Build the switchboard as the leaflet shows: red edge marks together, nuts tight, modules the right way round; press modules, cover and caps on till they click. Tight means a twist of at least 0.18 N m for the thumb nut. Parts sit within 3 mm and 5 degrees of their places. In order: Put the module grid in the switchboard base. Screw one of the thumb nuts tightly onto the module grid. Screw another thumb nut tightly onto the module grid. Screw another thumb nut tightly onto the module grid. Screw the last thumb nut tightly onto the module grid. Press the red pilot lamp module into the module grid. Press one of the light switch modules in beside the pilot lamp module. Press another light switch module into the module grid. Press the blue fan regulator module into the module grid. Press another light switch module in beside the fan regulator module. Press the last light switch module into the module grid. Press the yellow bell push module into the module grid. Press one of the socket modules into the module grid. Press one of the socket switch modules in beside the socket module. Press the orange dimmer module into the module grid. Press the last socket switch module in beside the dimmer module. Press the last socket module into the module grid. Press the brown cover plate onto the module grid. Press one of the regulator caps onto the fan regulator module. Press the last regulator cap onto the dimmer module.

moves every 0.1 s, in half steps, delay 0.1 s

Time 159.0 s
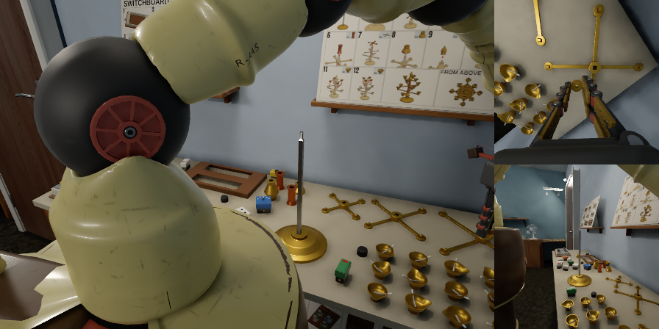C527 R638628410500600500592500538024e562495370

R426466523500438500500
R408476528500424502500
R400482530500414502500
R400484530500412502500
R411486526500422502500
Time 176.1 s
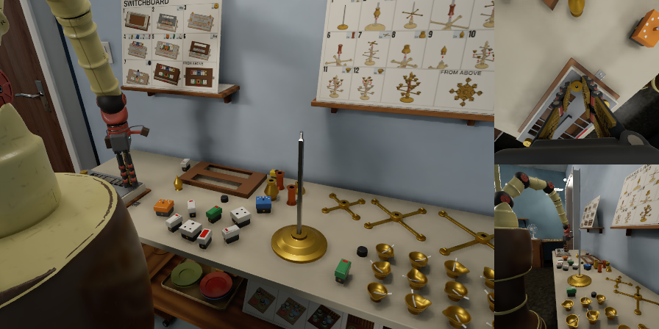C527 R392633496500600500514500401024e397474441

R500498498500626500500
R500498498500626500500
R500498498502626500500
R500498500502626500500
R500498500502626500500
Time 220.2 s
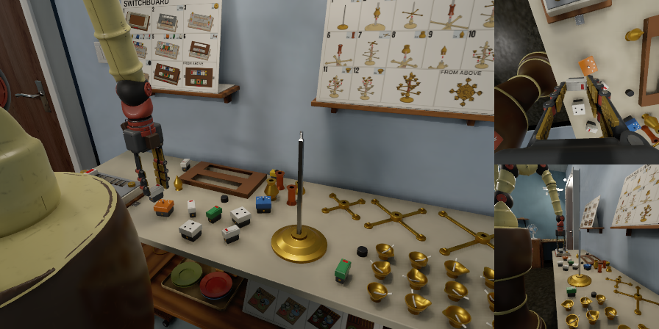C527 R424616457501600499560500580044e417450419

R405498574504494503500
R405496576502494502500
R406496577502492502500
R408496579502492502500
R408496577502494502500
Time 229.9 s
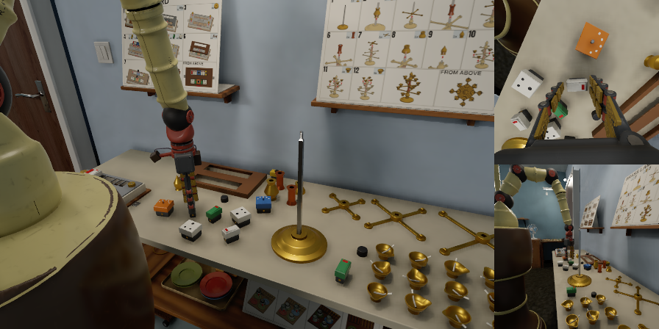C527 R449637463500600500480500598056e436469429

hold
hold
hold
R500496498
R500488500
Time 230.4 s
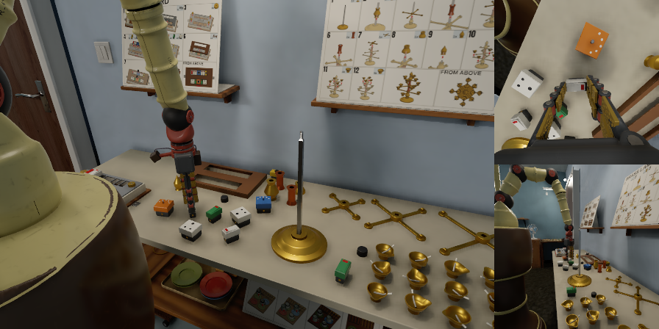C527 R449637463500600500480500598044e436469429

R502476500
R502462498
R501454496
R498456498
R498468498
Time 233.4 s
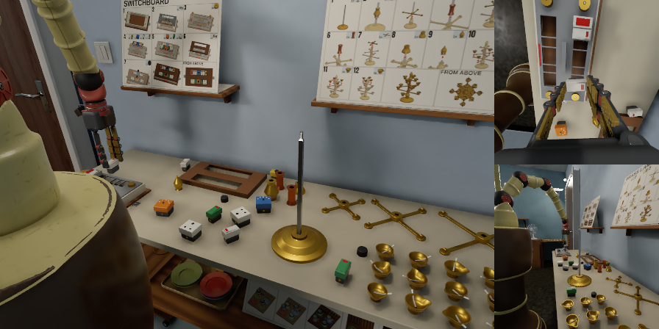C527 R373616505500600499534501594044e389466437

R419504545502516502500
R442510533502512502500
R463516519502508502500
R484516507
R496510499502502500500
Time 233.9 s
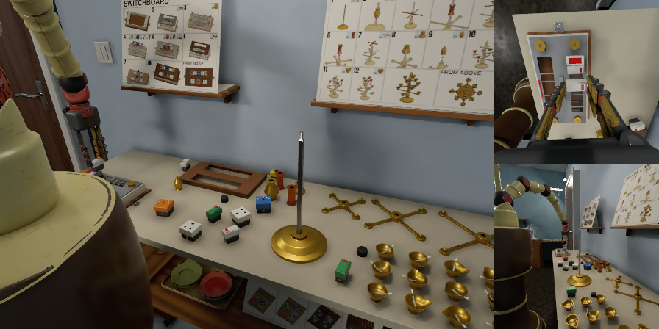C527 R356620514500600499544501590044e378476442

hold
hold
R502496498
hold
hold
hold
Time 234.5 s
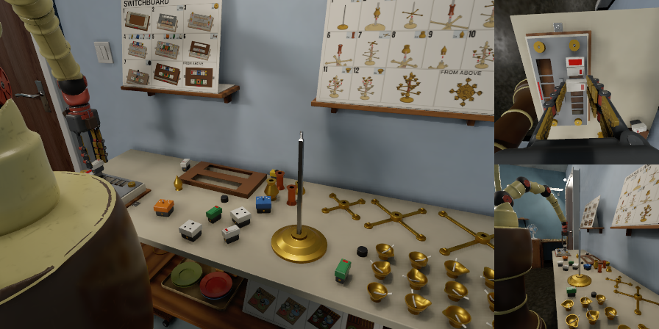C527 R356621514500600500544500590044e378477442

hold
R503494496
hold
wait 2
R500500498
R501504496
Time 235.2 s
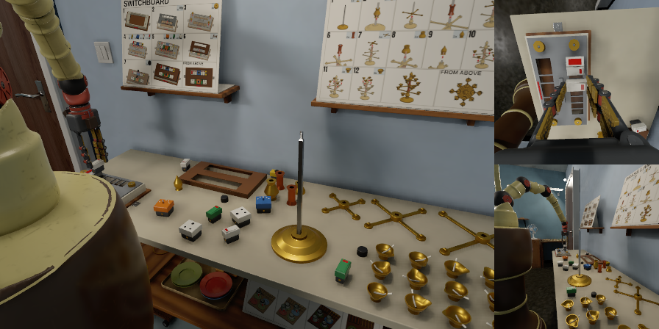C527 R356621514500600500544500590044e378477442

R501512496
R501518496
R501526494
R502528492
R503530495
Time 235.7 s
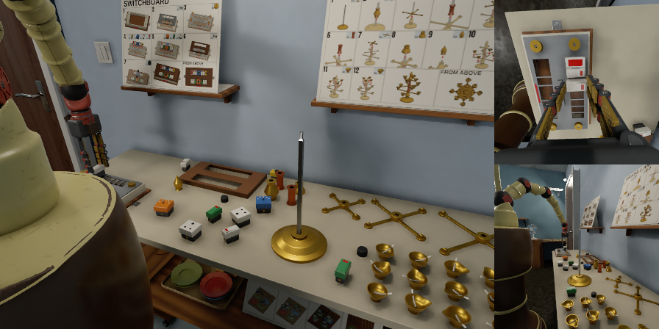C527 R356627514500600500544500590044e378480444

R503528496
R503526496
R503522495
R503514495
R503514495
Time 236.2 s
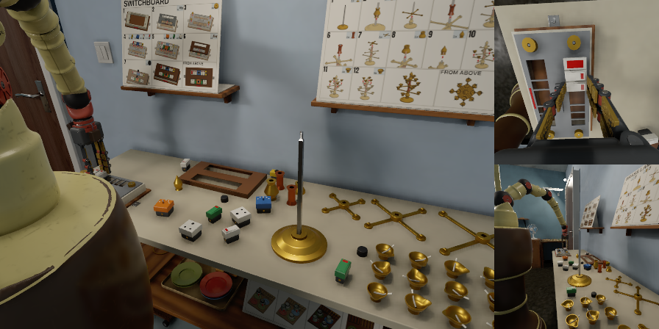C527 R357632514500600500545500590044e377485445

hold
hold
R503508495
R503504495500500500514
R503504495500500500507
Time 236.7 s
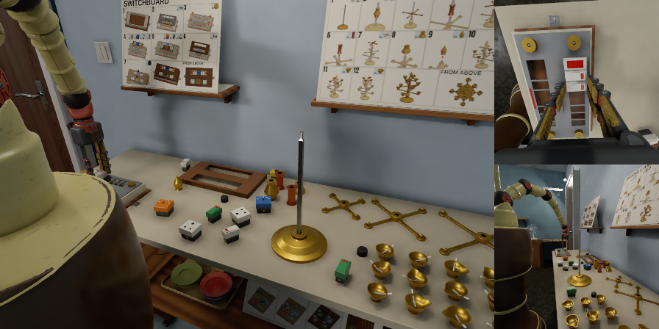C527 R357633514500600500545500589044e377485446

hold
hold
hold
hold
R501490496
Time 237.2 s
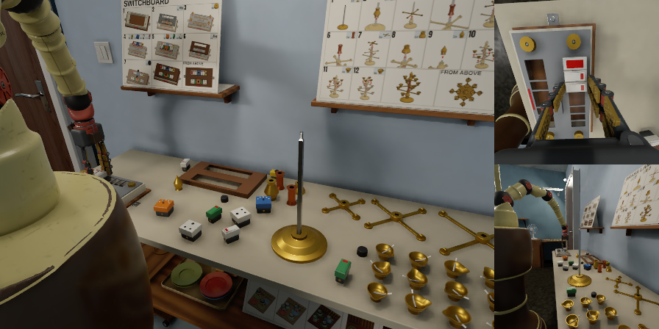C527 R357634514500600500545500589051e377486446

R501486496
R500480498
R500470498
R503460496500498500500
R516454493500488500500
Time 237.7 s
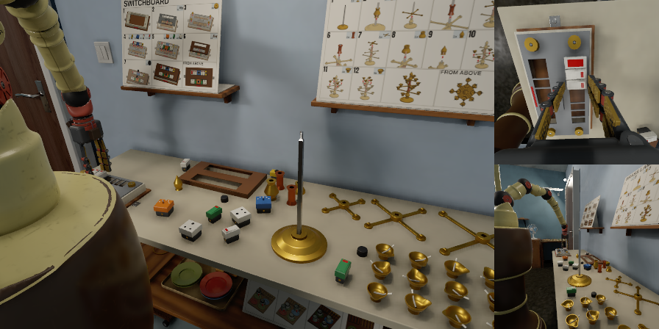C527 R357630514500600500545500590051e378483445

R535456487500476500506
R564468478500458500500
R586480469498444500500
R606492463498432500500
R612494464500424500500
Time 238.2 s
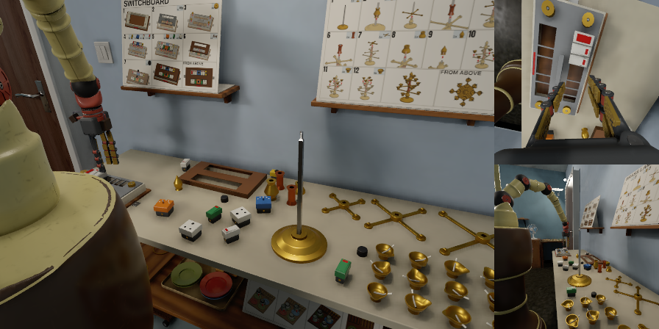C527 R374622508500600500506500600055e388472441

R615498457498420500500
R613496456500420500500
R613496456500420498500
R615496458500420498500
R615496458498420498500
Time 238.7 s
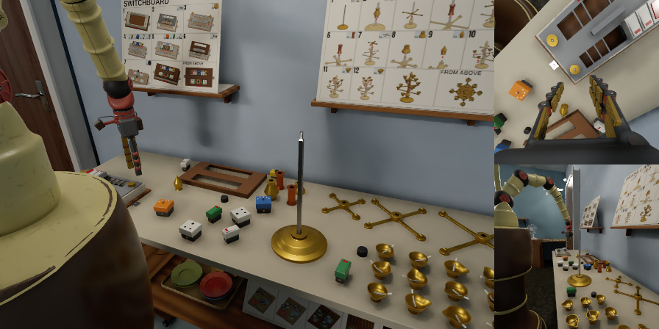C527 R400622499499600500445499584057e401467438

R617496459498420498500
R615496458500420498500
R613496456500420498500
R615496458500420498500
R616498461498420498500
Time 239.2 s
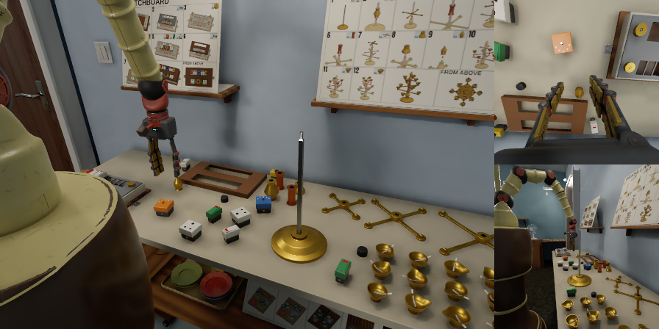C527 R430622489499600500404499527057e419464434

R618498463498420498500
R618498463500420498500
R617498459500420498500
R615500457500420498500
R615498458500420498500
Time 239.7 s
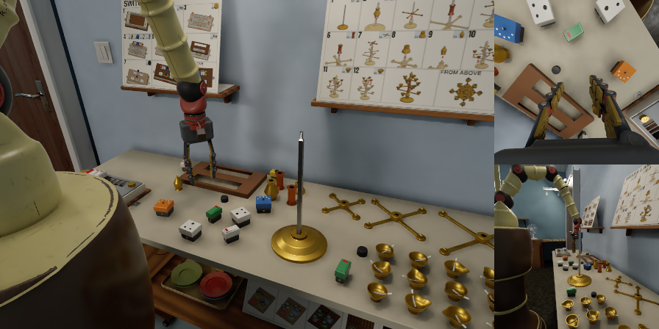C527 R463623479499600500413499451057e441464428

R616498463500420498500
R618496463500420498500
R614498462500420498500
R607498465500422498500
R597504465498428498500
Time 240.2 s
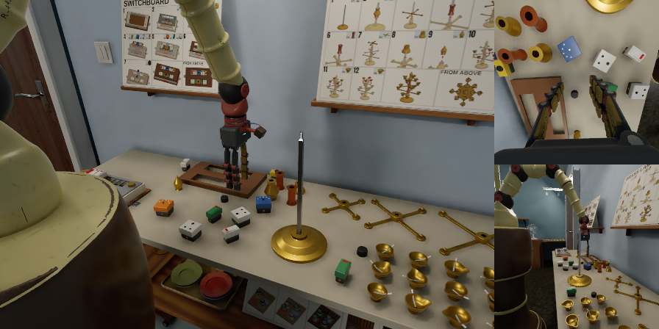C527 R490623470499600500459500409057e455466422

R579508474499442496500
R555512481501458496500
R529512490500478498500
R511510496500492498500
hold
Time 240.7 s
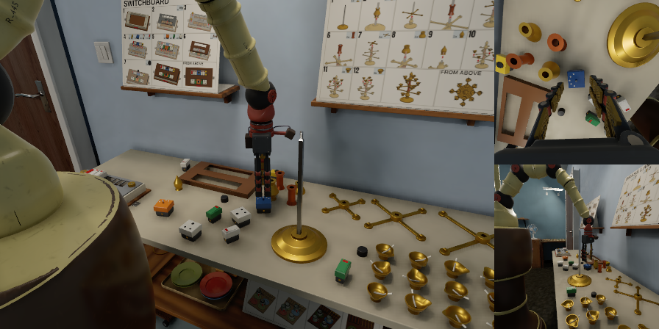C527 R506626465500600500497500400057e466471419

hold
hold
R498496500500500500500
hold
R498498500
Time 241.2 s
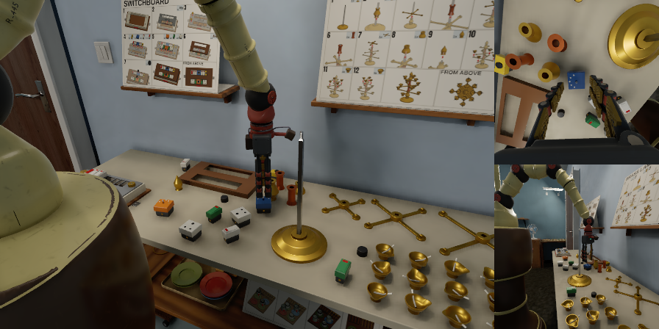C527 R506627466500600500497500400057e466472419

R496504497
R496512497
R496524499500498500500
R496534499
R496536499
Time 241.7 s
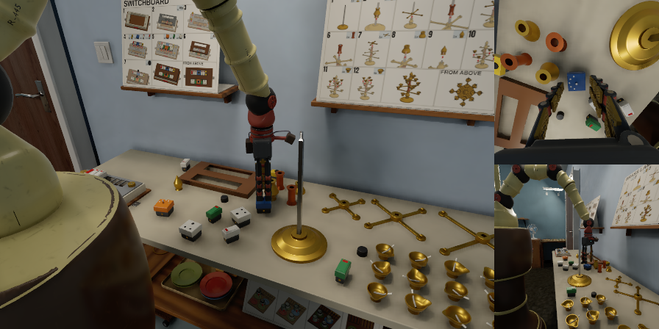C527 R506631466500600500498500400057e466474420

R496530499
R496518499
R496506499
R498498500
hold
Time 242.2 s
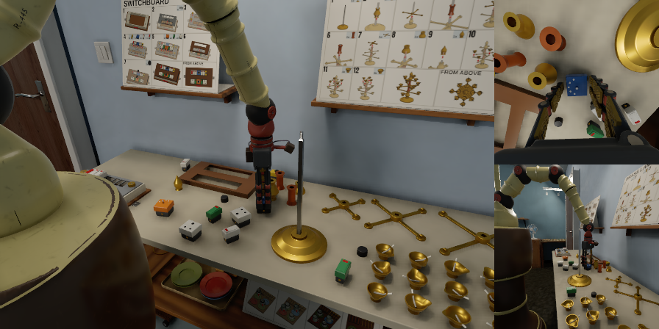C527 R505637466500600500498500400057e468479422

R498498500500500500478
hold
hold
hold
R498494498
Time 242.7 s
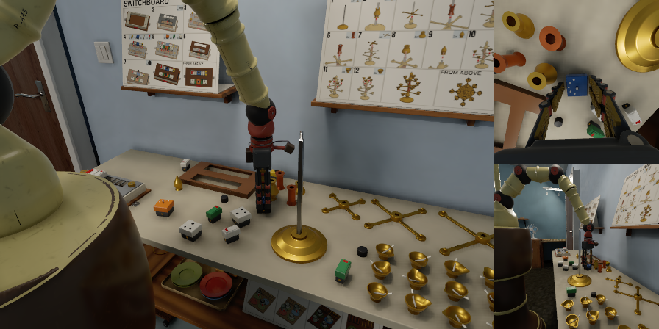C527 R505637466500600500498500400052e468480422

hold
hold
hold
hold
R498488500
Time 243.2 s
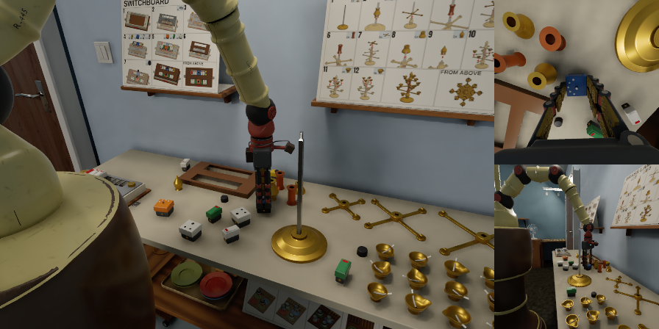C527 R505637466500600500498500400044e468479422

R498476500
R498460498
R498452498
R498458498
R498470500
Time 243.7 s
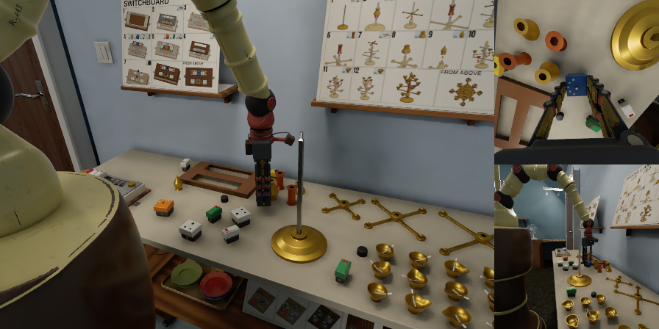C527 R506629466500600500498500400044e466473420

hold
R498492500
hold
hold
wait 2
R494498499
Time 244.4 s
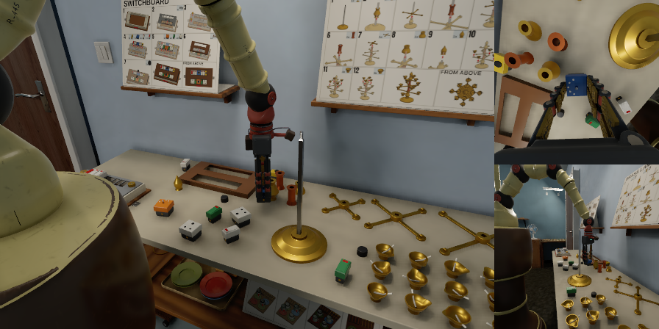C527 R506627466500600500498500400044e466472419

hold
R494496499
hold
hold
R498488498
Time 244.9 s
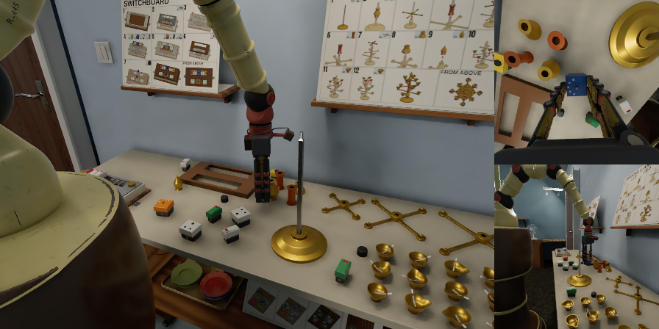C527 R505627466500600500498500400044e465472419

R496476497
R490460498
R481450502
R459452510500502500500
R436462522500506500500
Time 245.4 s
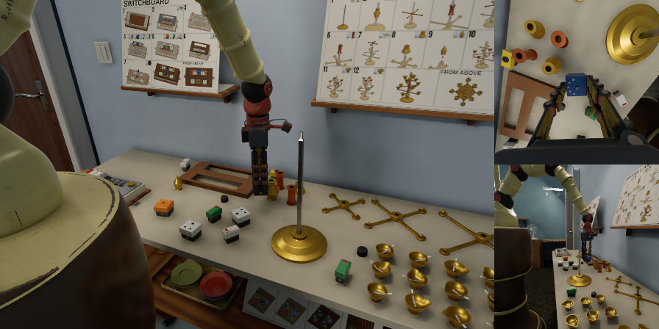C527 R503620466500600500498500400044e463467418

R410478528500508500500
R393490533500510500500
R384496537500510502500
R385492542500510502500
R388494540500510502500
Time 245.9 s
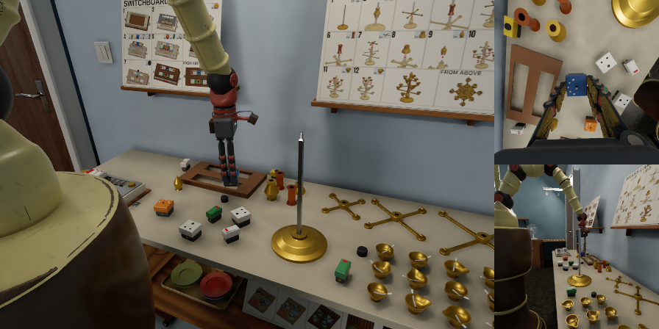C527 R475616475501600500489500401044e446460423

R388496538502510500500
R386496536502510502500
R384496535502510502500
R386498536500510502500
R388500536500510502500
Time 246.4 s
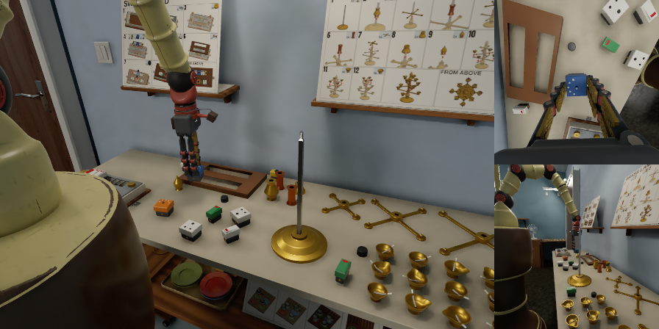C527 R449616484501600500481500402044e432459427

R388498536502510502500
R387496534502510502500
R387496534502510502500
R388498536500510502500
R388498536500510502500
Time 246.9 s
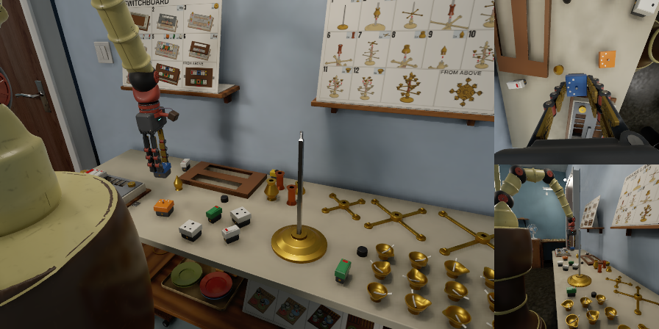C527 R416616494501600500471500404044e412460433

R386498536502510502500
R386496536502510500500
R387494534502510500500
R387494534502510502500
R388494536502510502500
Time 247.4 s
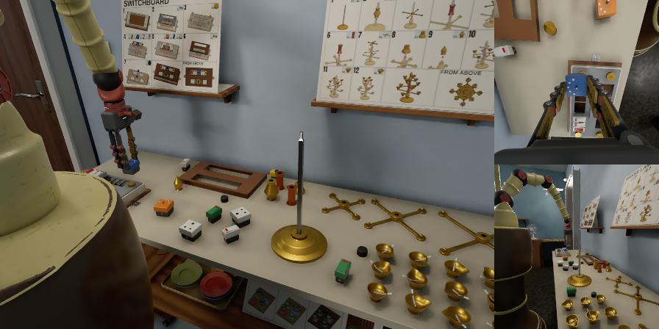C527 R390616502502600500463500407044e398464436

R395498535500510502500
R408506530500508502500
R430512522502506502500
R456516513502504502500
R480514506
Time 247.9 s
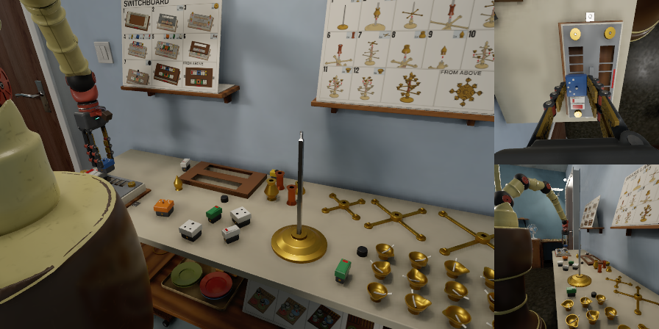C527 R365619510501600499456500410044e383472440

R494510499502502502500
R500504498
hold
hold
hold
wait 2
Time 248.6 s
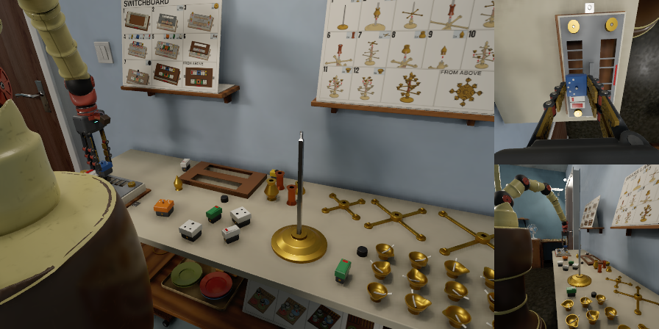C527 R364621510500600500455500411044e382473441

R505494497
hold
hold
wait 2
R500500498
R502506498
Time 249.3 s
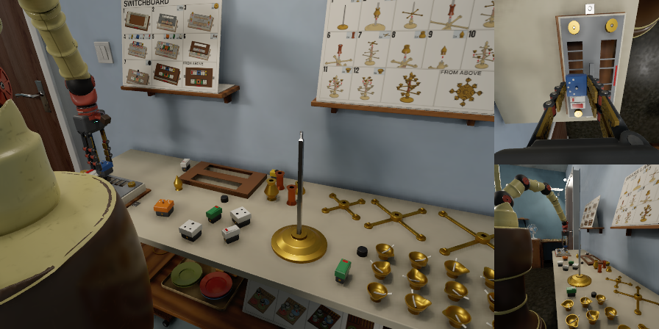C527 R365621510500600500455500411044e383473441

R503514496
R503520496
R503526495
R503528496
R502530498
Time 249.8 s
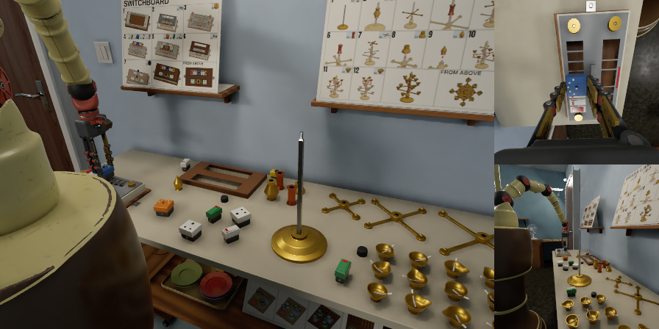C527 R365626510500600500455500411044e382478443

R502530498
R503528496
R501522496
R501514496
R503516496
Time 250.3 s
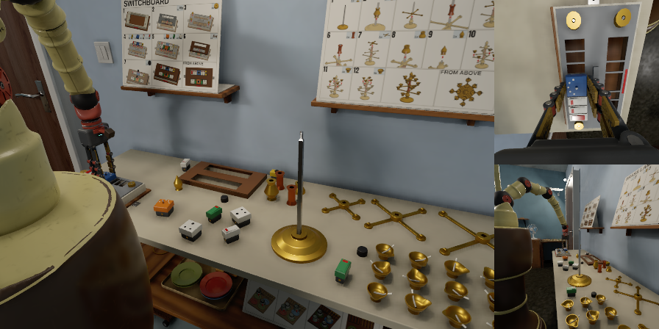C527 R365633510500600500455500411044e382482445

hold
hold
R501512496
R501506496500498498515
R501506496500498498507
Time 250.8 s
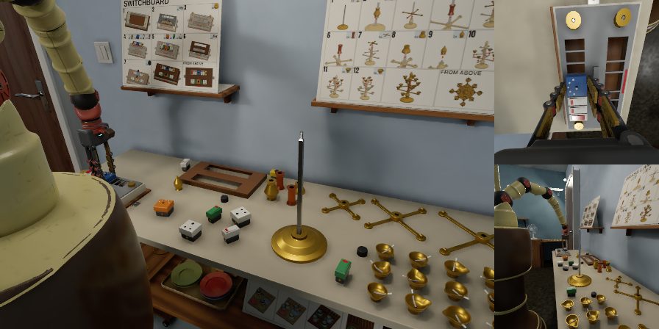C527 R365633510500600500455500411044e382483445

hold
R503506496502500500500
hold
hold
R499494494
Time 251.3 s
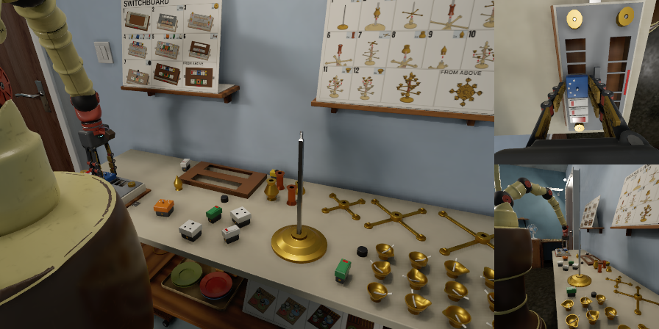C527 R365634510500600500456500410051e382483445

R499488494
R501482496
R503468496
R507458497500502500500
R518452504502510498500
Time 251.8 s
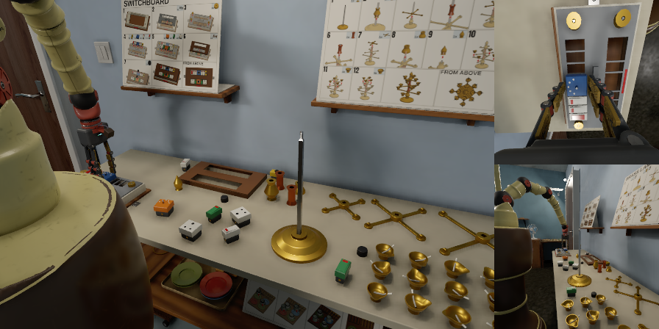C527 R365631510501600500456501410051e382480444

R532458511505520497484
R559472522507536495500
R585484534511550496500
R604496542515560495500
R613500546519566496500
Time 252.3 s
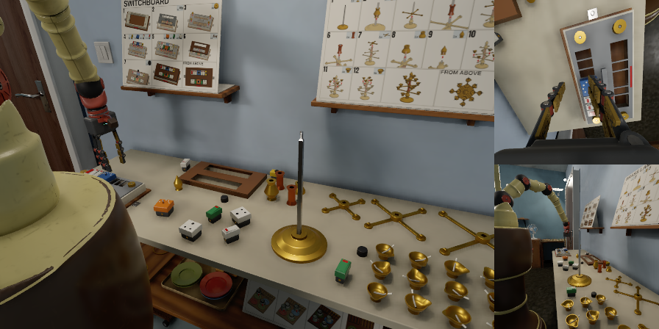C527 R379623516504600506432507427049e390475443

R613498546521568496500
R613494544523568499500
R613492544525568499500
R613492544524568501500
R608496543524564503500
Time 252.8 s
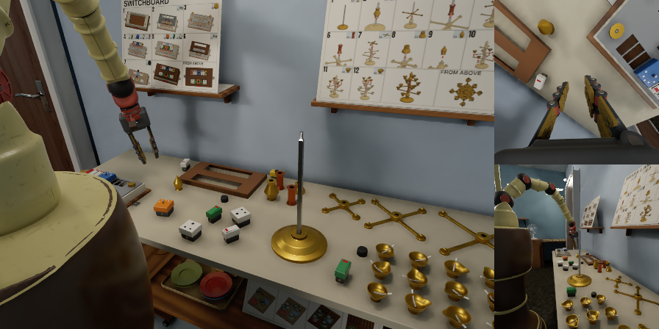C527 R408624528512597519403516481035e403478444

R598504541523556505500
R577514530520542504500
R554518524514528501500
R528516512506514499500
R511510506
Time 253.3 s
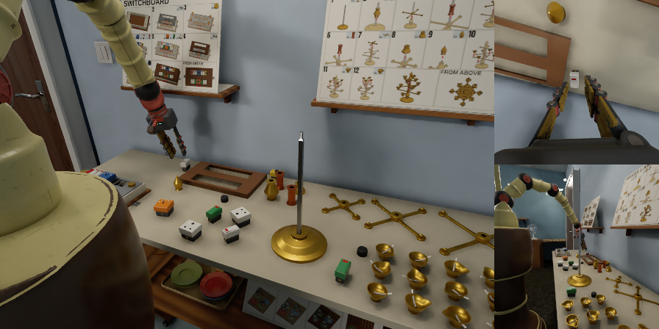C527 R427626537518595528403512521035e411483445

hold
R500498498502500500500
hold
hold
R500504498
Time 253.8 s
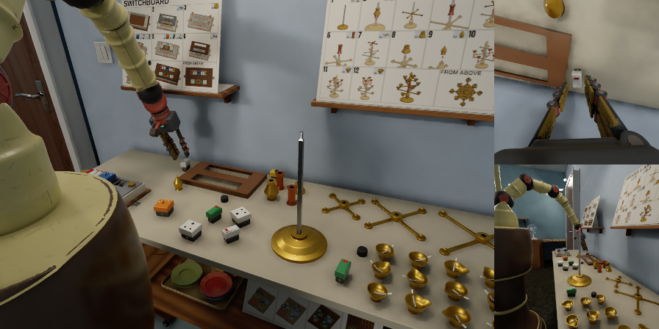C527 R428628538518594528403512523035e412485446

R502512502
R503522505
R504528509
R505532507
R505526507
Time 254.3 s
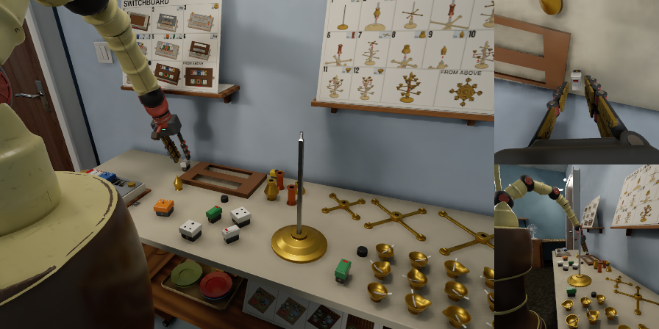C527 R429633539518594528403512523035e412490448

R505514503
R504504499
hold
hold
hold
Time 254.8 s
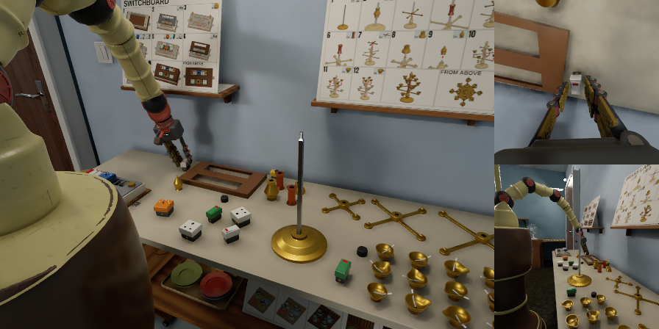C527 R429637541518594528403512523035e412494449

R500498498500500500478
hold
hold
hold
hold
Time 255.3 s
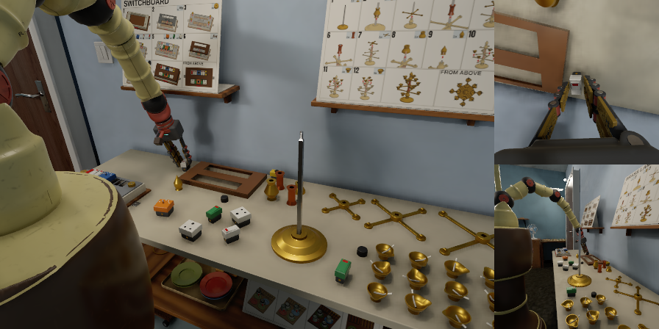C527 R429637541518594528403512523029e412494449

hold
hold
hold
R500494498
R499486496
